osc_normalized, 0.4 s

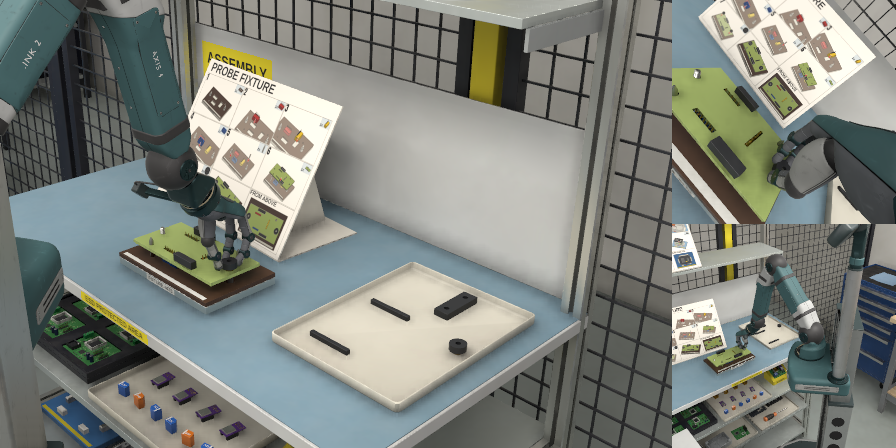R 430 -275 914, -1 -2 -100, 80 -60 0, 12, tips 16 32 123, 23 55 124, 2 63 125. Base. Camera -906 -447 1608, 91 -1 -42, 0 -100 1

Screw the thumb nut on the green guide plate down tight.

[-0.003, -0.006, 0.000, 0.168, -0.168, -0.339, 1.00, 0.005, 0.006, -0.007, 0.000, 0.000, 0.000, -0.002, 0.013, 0.005, 0.000, 0.000, 0.000]
